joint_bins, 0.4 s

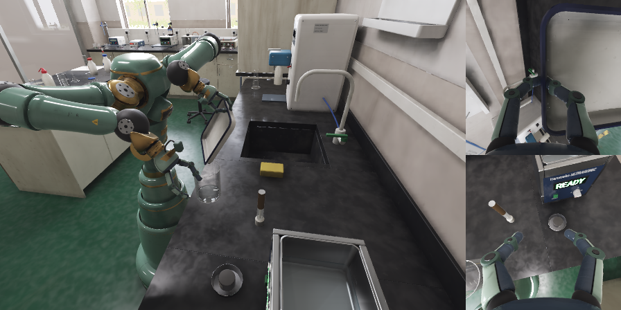R joints 48 115 -49 121 81 -39 124, 352 -425 1060, 68 -12 -72, -18 -98 0, 47, tips 0 -29 96, 0 29 97. L joints 122 -12 -95 93 -111 98 -76, 381 -144 1122, 77 12 -62, -63 2 -78, 0, tips 0 3 95, 0 -4 96. Torso joints 381. Camera 504 -771 1378, -15 82 -55, 99 17 -1

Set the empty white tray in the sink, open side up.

128 128 128 128 128 128 128 146 128 128 128 128 128 128 114 137 141 91 161 127 103 0 128 128 128 128 128 128 128
